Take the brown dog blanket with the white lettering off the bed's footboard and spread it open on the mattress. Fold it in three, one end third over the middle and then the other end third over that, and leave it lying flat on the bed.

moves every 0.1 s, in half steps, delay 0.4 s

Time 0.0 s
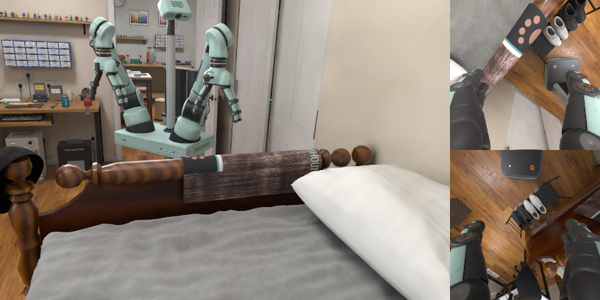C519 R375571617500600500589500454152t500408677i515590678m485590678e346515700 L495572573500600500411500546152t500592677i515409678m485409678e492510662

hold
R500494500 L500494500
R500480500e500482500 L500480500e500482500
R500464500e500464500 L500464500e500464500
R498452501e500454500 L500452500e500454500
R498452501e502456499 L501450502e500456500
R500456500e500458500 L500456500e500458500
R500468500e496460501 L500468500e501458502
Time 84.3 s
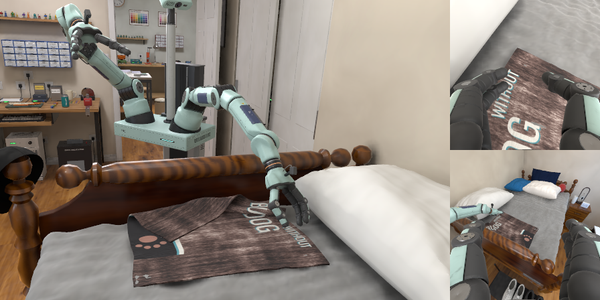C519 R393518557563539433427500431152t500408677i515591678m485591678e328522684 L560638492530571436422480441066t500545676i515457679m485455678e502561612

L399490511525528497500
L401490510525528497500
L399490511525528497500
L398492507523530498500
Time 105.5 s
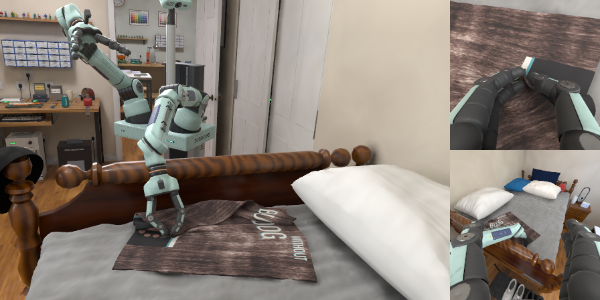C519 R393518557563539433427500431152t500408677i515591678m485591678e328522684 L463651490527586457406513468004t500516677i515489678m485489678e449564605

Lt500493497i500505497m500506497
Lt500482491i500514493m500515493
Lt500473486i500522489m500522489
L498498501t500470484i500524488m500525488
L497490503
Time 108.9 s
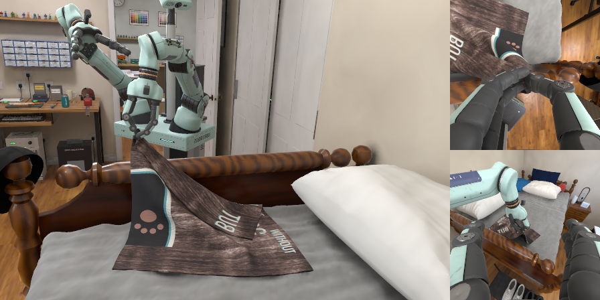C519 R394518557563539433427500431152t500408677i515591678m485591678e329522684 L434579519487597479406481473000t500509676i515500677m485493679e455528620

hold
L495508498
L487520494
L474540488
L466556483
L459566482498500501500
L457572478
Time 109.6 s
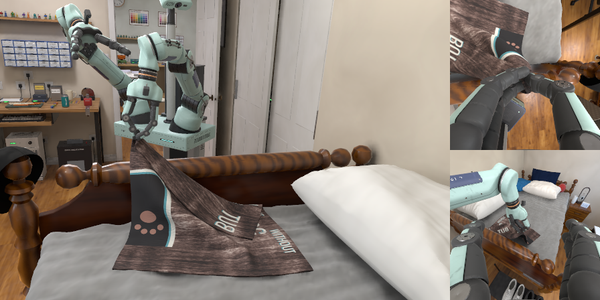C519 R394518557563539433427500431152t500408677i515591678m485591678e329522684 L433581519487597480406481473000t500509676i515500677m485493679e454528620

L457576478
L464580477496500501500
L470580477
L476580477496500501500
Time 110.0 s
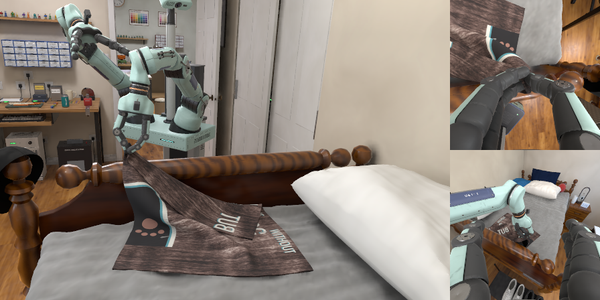C519 R393518556563539433427500431152t500408677i515591678m485591678e329522684 L425593515487597479406481473000t500509676i515500677m485493679e451533617

L478582476495500504500
L479582478495500504500
L485572482497500508500
L487560488498502511500
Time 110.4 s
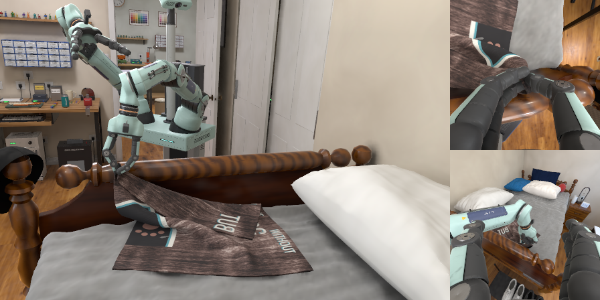C519 R393518557563539433427500431152t500408677i515591678m485591678e329522684 L418610510486597478406481473000t500509676i515500677m485493679e446542613

L488554492497504514500
L488552492498504518500
L487550494499504520500
L489552494500506522500
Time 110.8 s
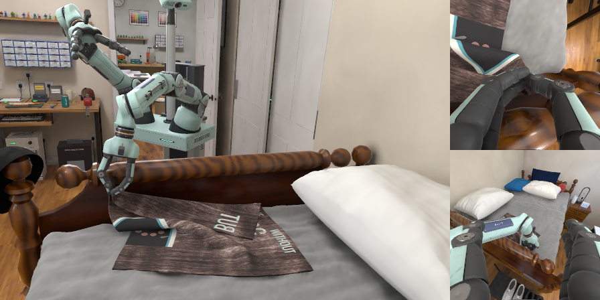C519 R393518557563539433427500431152t500408677i515591678m485591678e329522684 L414627506482595476407476474000t500509676i515500677m485493679e445552609

L488552496500506523500
L490550495502506521500t500474485
L492536495500504517500
L493526498501502513500i500514492
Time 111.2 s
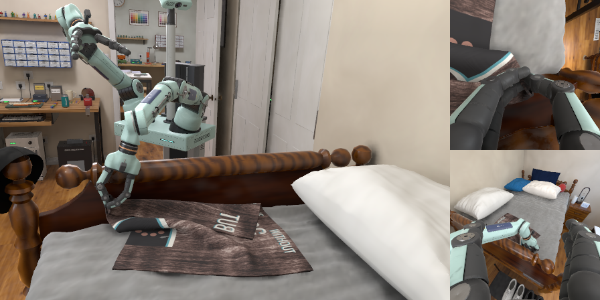C519 R393518557563539433427500431152t500408677i515591678m485591678e329522684 L411636504472593476409466476000t500509676i515501676m485493679e449557607

L497510499t500485490i500504496m500513492
Lt500505498i500485502m500494498
Lt500518500i500474502m500481499
Lt500522502m500478501
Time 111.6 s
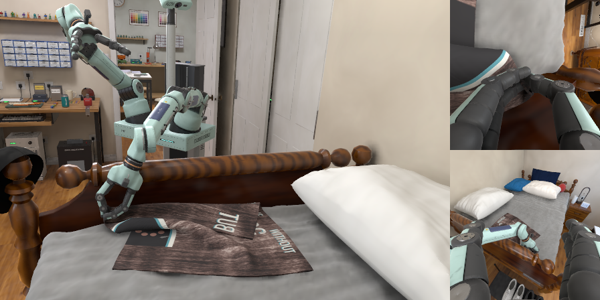C519 R393518556563539433427500431152t500408677i515591678m485591678e329522684 L409647503457587478414452480000t500509676i515502675m485493679e454566604

Lt500519502i500480502m500481501
Lt500508501m500492501
Lt500502500
Lt500501500i500496500m500499500
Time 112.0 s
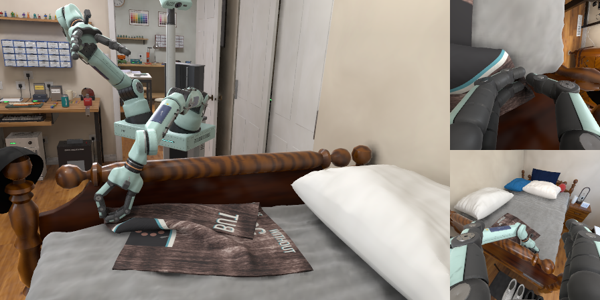C519 R393518557563539433427500431152t500408677i515591678m485591678e329522684 L408648503455587478415451480010t500518675i515486677m485483677e455568604

L503492501
L506480500
L514460497498500501500t500504500i500495500m500496500
L520444497t500502500i500498500m500498500
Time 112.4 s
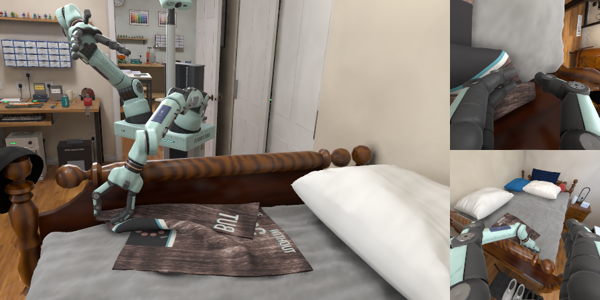C519 R393518557563539433427500431152t500408677i515591678m485591678e329522684 L408648503455587478415451480036t500530677i515472678m485471678e455568604

L532432494496502495500t500505500i500495500m500495500
L542434493494506490500t500507500i500494500m500493500
L553444488491510482500t500510500i500490500m500490500
L563460485488512475500t500508500i500491500m500492500
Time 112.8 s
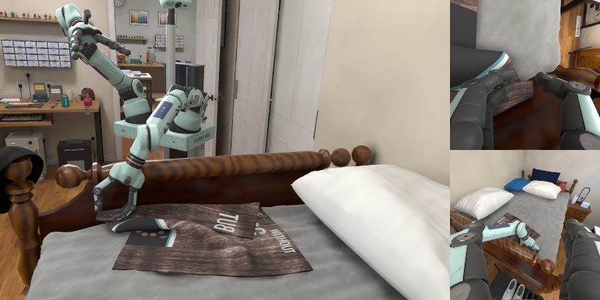C519 R393518556563539433427500431152t500408677i515591678m485591678e329522684 L410642503455586478415451480042t500533677i515469678m485469678e456565604

L565470484487514471500i500494500
L565472486487514471500
L565472486487514471500t500501500
L565474484487514471500m500499500
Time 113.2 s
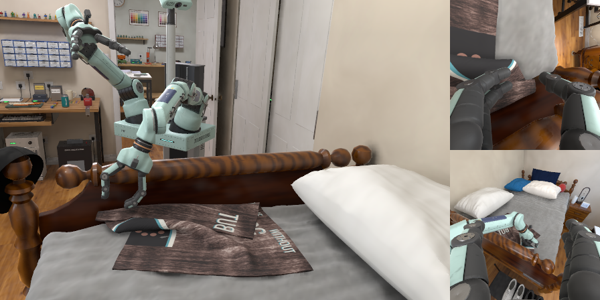C519 R393518557563539433427500431152t500408677i515591678m485591678e329522684 L420629501462589475410458487058t500541677i515461678m485461678e458558606

L563474485487514471500
L561474485487514473500
L555476488489512476500
L548480490490508480500
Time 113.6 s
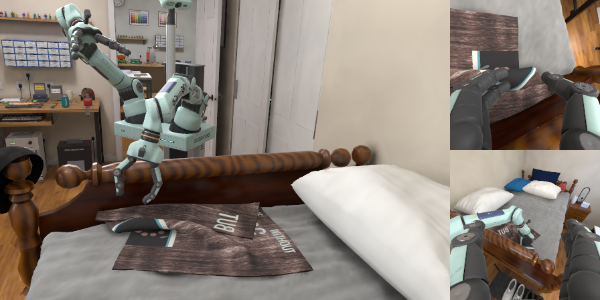C519 R393518557563539433427500431152t500408677i515591678m485591678e329522684 L435624497479593469403478500064t500544677i515457678m485458678e459553607

L531488492492506486500
L519492495496504489500
L508496499498502494500
hold
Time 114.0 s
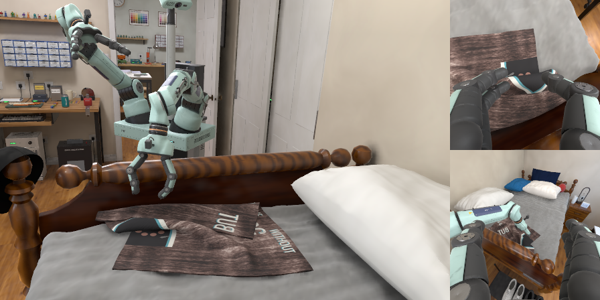C519 R393518557563539433427500431152t500408677i515591678m485591678e329522684 L448618494492592462401496511064t500544677i515457678m485457678e460548609

hold
hold
L511502500500498500500
L524504502500496500500
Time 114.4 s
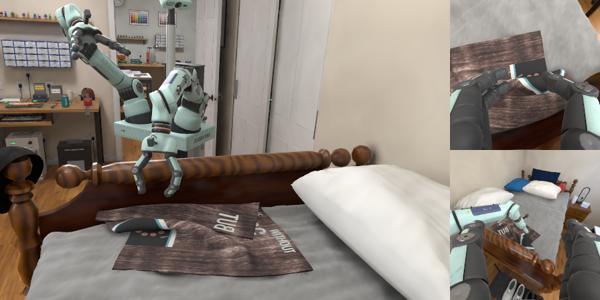C519 R393518556563539433427500431152t500408677i515591678m485591678e329522684 L452617493497591460401503514064t500544677i515457678m485457678e460546610

L548506503500492500500
L569508506498490501500e538484505
L590510506498486501500e550484507
L602512508498484501500
L605512507499484503500
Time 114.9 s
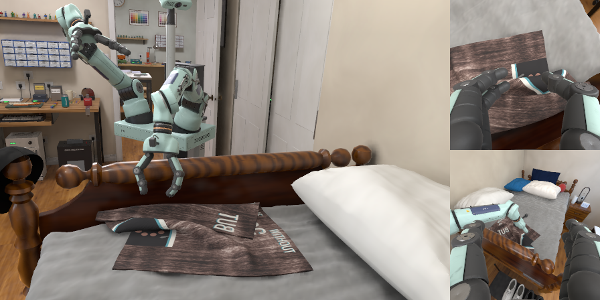C519 R393518557563539433427500431152t500408677i515591678m485591678e329522684 L454617493498591459401503512064t500544677i515457678m485457678e461545610

L606514509499484503500
L606514509498482501500
L606514509498482501500
L605514507500484500500
